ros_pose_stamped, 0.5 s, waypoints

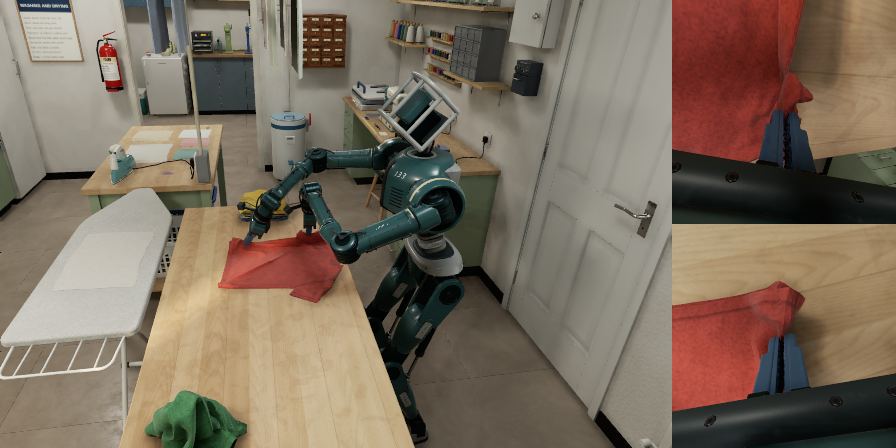R 643 -131 923, 45 -23 -86, -9 -97 21, 4. L 408 -116 953, 0 -30 -95, -12 -95 30, 4. Base. Camera 615 1434 1790, -18 -87 -46, -98 19 2
right_pose: {position: {x: 0.6432, y: -0.1306, z: 0.9233}, orientation: {x: 0.965, y: -0.019, z: 0.233, w: 0.116}}
right_gripper: {position: 0.0037}
left_pose: {position: {x: 0.4081, y: -0.1158, z: 0.9525}, orientation: {x: 0.986, y: -0.061, z: 0.011, w: 0.152}}
left_gripper: {position: 0.0039}
base: {forward: 0.0000, left: 0.0000, turn_left: 0.000}

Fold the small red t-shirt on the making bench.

right_pose: {position: {x: 0.6439, y: -0.1164, z: 0.9201}, orientation: {x: 0.942, y: 0.010, z: 0.258, w: 0.213}}
right_gripper: {position: 0.0000}
left_pose: {position: {x: 0.4151, y: -0.0633, z: 0.9481}, orientation: {x: 0.970, y: -0.060, z: 0.013, w: 0.237}}
left_gripper: {position: 0.0029}
